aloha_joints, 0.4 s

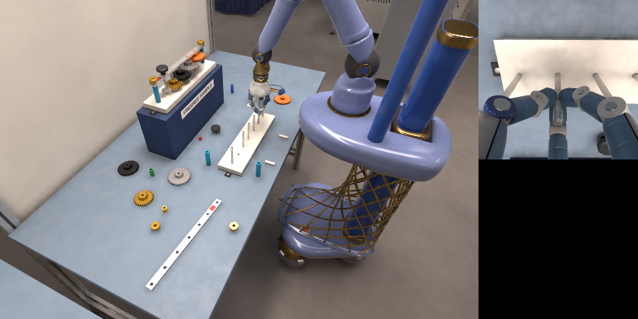R joints -17 28 -5 130 6 22 -56, 397 74 93, 0 0 -100, 46 89 0, 2, tips 0 -10 146, 8 5 146, -7 4 146. Torso joints 589. Base. Camera 14 1005 822, 32 -62 -71, -89 -45 0
[-0.303, 0.487, -0.094, 2.271, 0.105, 0.388, -0.974, 0.01, 0.000, -0.010, 0.146, 0.008, 0.005, 0.146, -0.007, 0.004, 0.146, 0.589, 0.000, 0.000, 0.000]

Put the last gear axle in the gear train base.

[-0.298, 0.508, -0.089, 2.268, 0.108, 0.369, -0.977, 0.01, 0.000, 0.004, 0.138, -0.008, -0.006, 0.134, 0.010, -0.006, 0.134, 0.589, 0.000, 0.000, 0.000]
